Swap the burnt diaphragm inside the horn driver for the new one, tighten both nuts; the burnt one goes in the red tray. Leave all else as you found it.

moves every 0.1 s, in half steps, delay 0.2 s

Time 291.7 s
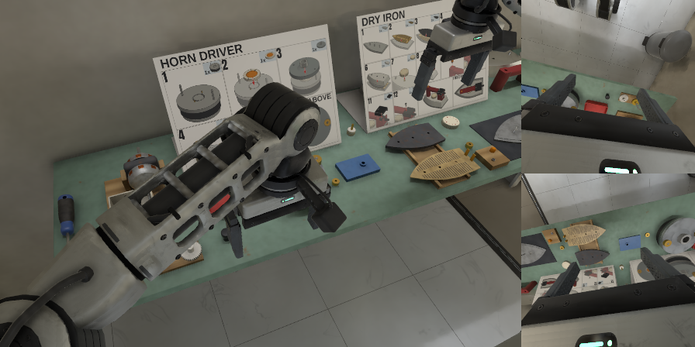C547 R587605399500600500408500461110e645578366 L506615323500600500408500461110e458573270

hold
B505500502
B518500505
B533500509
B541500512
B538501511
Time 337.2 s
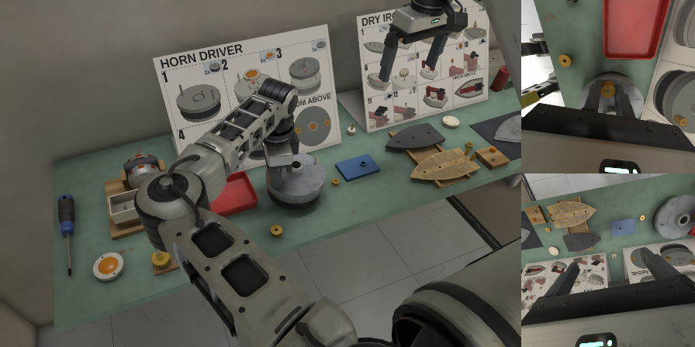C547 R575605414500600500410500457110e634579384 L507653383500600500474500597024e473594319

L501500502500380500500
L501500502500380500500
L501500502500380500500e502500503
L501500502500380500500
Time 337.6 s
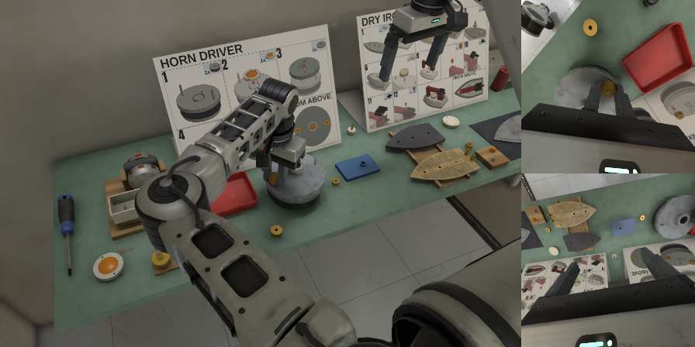C547 R575605415500600500410500457110e634579384 L507652383500600500409500541024e473594319

L501498502500380500500
L501498502500380500500
L501498502500380500500
L501500502500380500500e500504497
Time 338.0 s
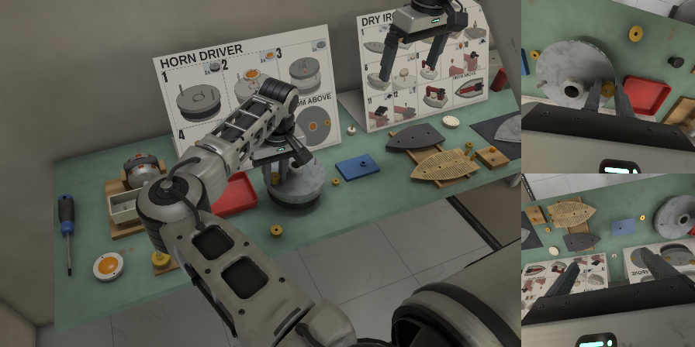C547 R575605415500600500409500457110e634579384 L507652383500600500411500455024e473595320

L500500500500380500500
L500500500500378500500
L500500500500378500500e500502500
L500500500500380500500
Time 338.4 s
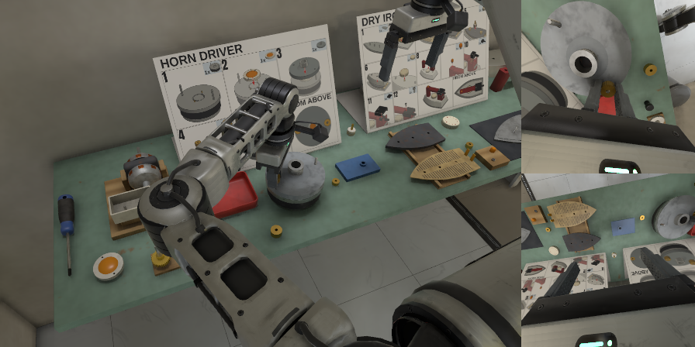C547 R575604415500600500410500457110e634578384 L507652383500600500467500405024e474597319

L500500500500388500500
L500500500500430500500
L500500500500474500500
hold
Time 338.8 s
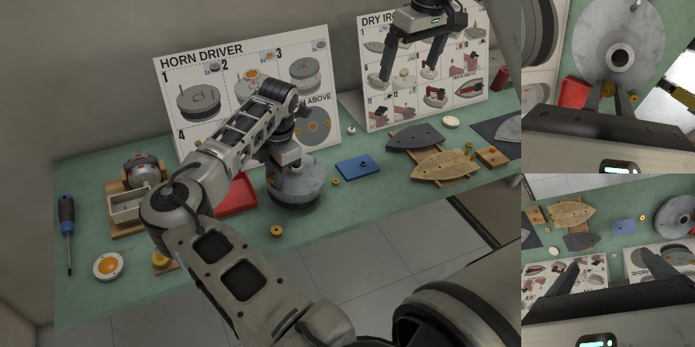C547 R575605415500600500409500457110e634579384 L507652383500600500561500420024e474598319

hold
L500500500500550500514
L497500500500600500512
L498498501500620500500e498486501
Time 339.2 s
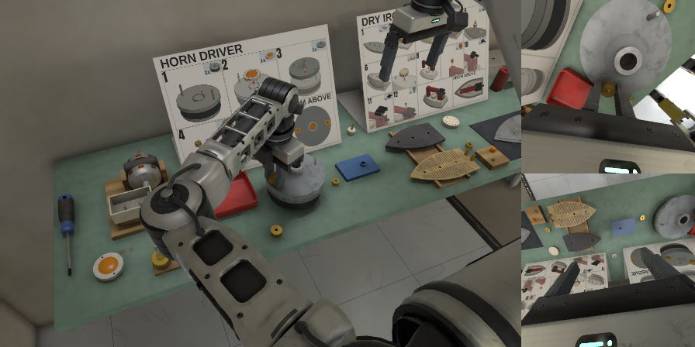C547 R575605415500600500409500457110e634579384 L507652383500600500569500428024e474599319

L500498500500620500500
L500500500500620500500
L499502498500620500500
L499500498500620500500e497490500
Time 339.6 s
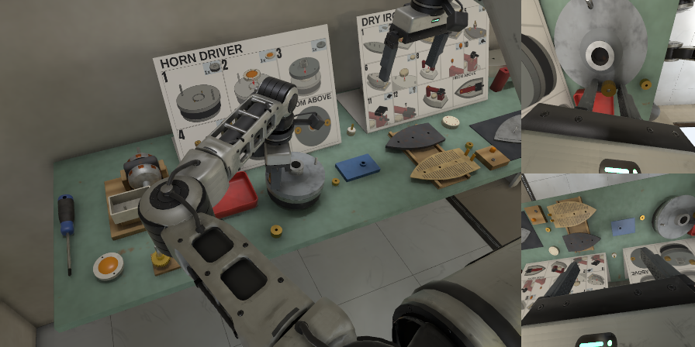C547 R575605415500600500410500457110e634578384 L507652383500600500497500400036e474597319

L500500500500620500500
L501500502500620500500
L500500500500622500500
L500500500500622500500e500490503
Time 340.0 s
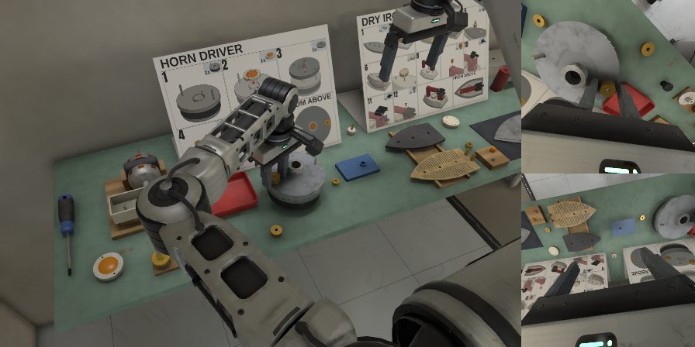C547 R575605415500600500410500457110e634579384 L507652383500600500420500439036e473595319

L499500498500620500500
L500498500500620500500
L500498500500620500500
L500500500500620500500e501494502
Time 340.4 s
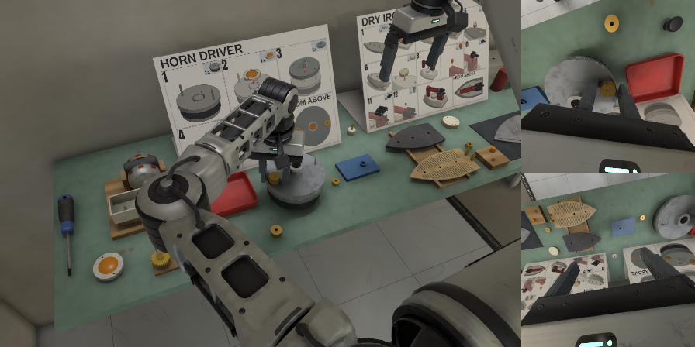C547 R575605415500600500409500457110e634579384 L507652383500600500403500524036e473594319

L500502500500622500500
L500500500500622500500
L500500500500620500500
L500500500500620500500e500494500
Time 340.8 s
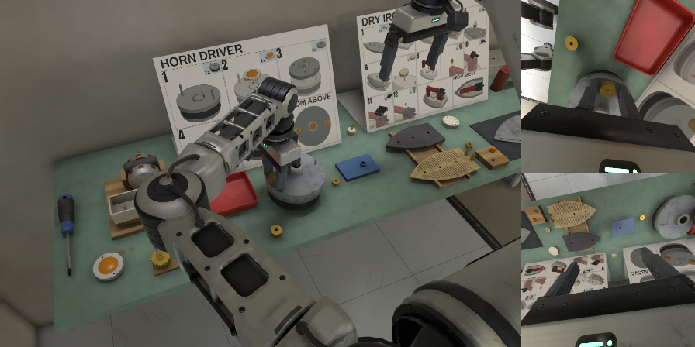C547 R575605415500600500410500457110e634578384 L507652383500600500458500591036e473594319

L500500500500620500500
L500500500500620500500
L500500500500622500500e499496498
L500500500500622500500
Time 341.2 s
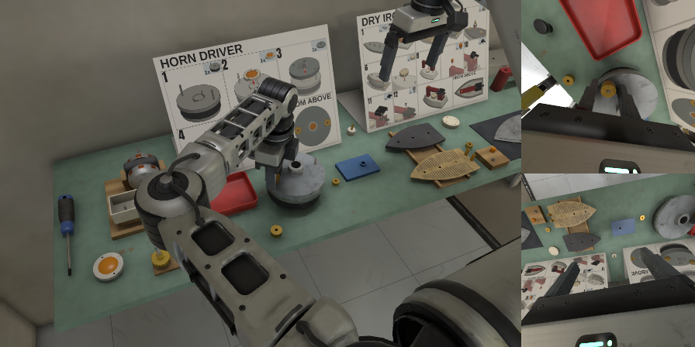C547 R575605415500600500410500457110e634578384 L507652383500600500544500590036e473593320

L501498502500620500500
L500500500500620500500e500496500
L500500500500604500476
L498500501500522500500
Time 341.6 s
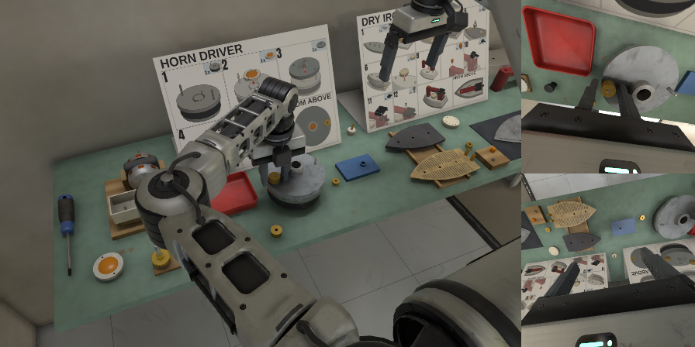C547 R575605415500600500409500457110e634578384 L507652383500600500597500522036e473593320

L498500501500434500500e498500497
L500500500500388500500
L500500500500378500500
L500500500500378500500e498502497
